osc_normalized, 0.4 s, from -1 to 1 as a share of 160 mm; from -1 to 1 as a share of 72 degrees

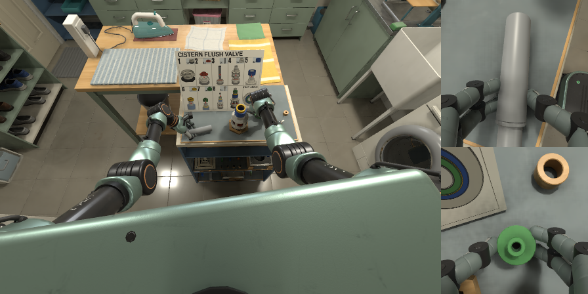R 640 -296 904, 32 -24 -92, -39 -92 10, 32, tips 0 -24 145, 12 25 146, -12 26 146. L 584 62 895, 9 -46 -88, -99 -17 -1, 23, tips 0 19 144, 12 -22 146, -12 -21 146. Base. Camera 116 -10 1659, 43 -6 -90, -15 -99 0

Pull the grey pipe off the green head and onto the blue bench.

[-0.005, 0.003, -0.067, -0.005, 0.001, -0.003, 0.72, 0.000, -0.052, 0.034, 0.000, 0.044, 0.017, 0.000, 0.039, 0.018, 0.000, 0.000, 0.000, 0.000, 0.000, 0.000, 0.86, 0.000, 0.000, 0.000, 0.000, 0.000, 0.000, 0.000, 0.000, 0.000, 0.000, 0.000, 0.000]
